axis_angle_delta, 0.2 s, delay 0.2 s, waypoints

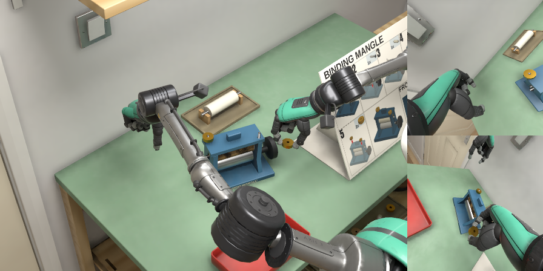R 484 27 972, 0 0 -100, 89 46 0, 12, tips 14 28 124, 16 65 126, 6 44 67, -10 42 61, -21 41 55. L 684 276 1012, 0 0 -100, -96 29 0, 32, tips 15 -15 124, 15 -79 125, 6 -44 74, -10 -40 66, -22 -39 60. Base. Camera -108 850 1967, 52 -49 -70, -68 -74 1

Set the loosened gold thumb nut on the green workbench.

right position: -2.8 -0.1 -3.0; rotation: -0.08 0.06 1.00 2.4; gripper: 0.0; thumb: 0.0 0.4 -0.1; index: 0.1 -0.4 -0.1; middle: 0.1 0.0 -0.1; little: 0.0 0.0 0.0
left position: -0.1 0.0 -0.1; gripper: 3.2; thumb: 0.0 0.0 0.0; index: 0.0 0.1 0.0; middle: 0.0 0.0 0.0; ring: 0.0 0.0 0.0; little: 0.0 0.0 0.0
base: 0.0 0.0 0.0
